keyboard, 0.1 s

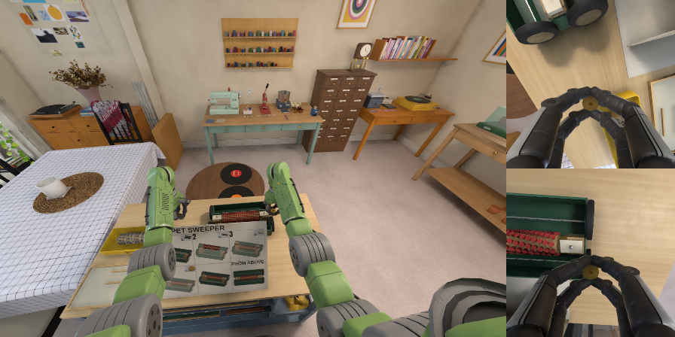R 100 699 496, 0 100 -1, 98 0 18, 0, tips 19 -6 146, 18 6 147, -18 6 147, -18 -5 147. L -353 698 466, -1 100 -1, -26 -1 -97, 0, tips 19 6 146, 18 -6 146, -18 -6 146, -18 6 146. Base. Camera 1703, 0 65 76, 100 0 0

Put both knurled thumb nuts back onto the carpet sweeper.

R> a3 f1 w1 q6 L> d25 w4 q4
